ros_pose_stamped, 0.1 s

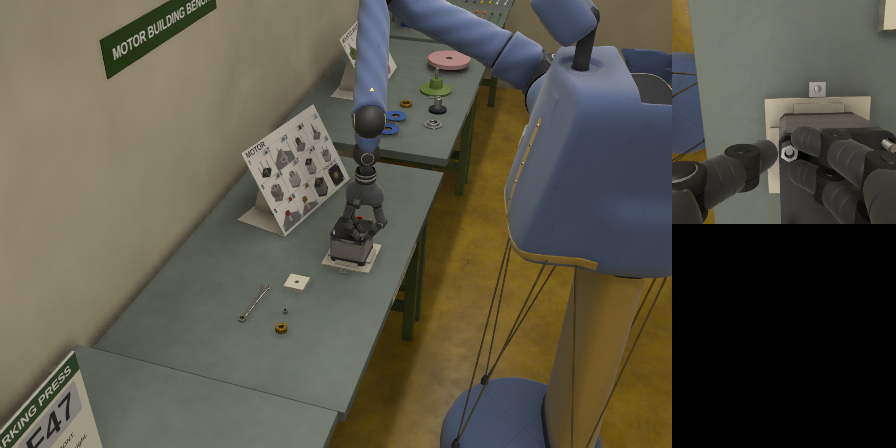R 570 -24 129, 0 1 -100, 96 -27 0, 9, tips 0 -17 176, 15 15 178, -15 15 178. Base. Camera 417 1676 1319, 11 -82 -56, -99 -14 0
pose: {position: {x: 0.5703, y: -0.0240, z: 0.1290}, orientation: {x: -0.797, y: -0.605, z: -0.004, w: 0.001}}
gripper: {position: 0.0093}
thumb: {thumb_x: 0.0000, thumb_y: -0.0168, thumb_z: 0.1765}
index: {index_x: 0.0152, index_y: 0.0151, index_z: 0.1777}
middle: {middle_x: -0.0152, middle_y: 0.0150, middle_z: 0.1779}
base: {forward: 0.0000, left: 0.0000, turn_left: 0.000}

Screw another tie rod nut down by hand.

pose: {position: {x: 0.5710, y: -0.0230, z: 0.1289}, orientation: {x: -0.806, y: -0.592, z: -0.004, w: 0.002}}
gripper: {position: 0.0004}
thumb: {thumb_x: 0.0000, thumb_y: -0.0118, thumb_z: 0.1764}
index: {index_x: 0.0152, index_y: 0.0111, index_z: 0.1777}
middle: {middle_x: -0.0152, middle_y: 0.0101, middle_z: 0.1779}
base: {forward: -0.0001, left: -0.0001, turn_left: 0.000}
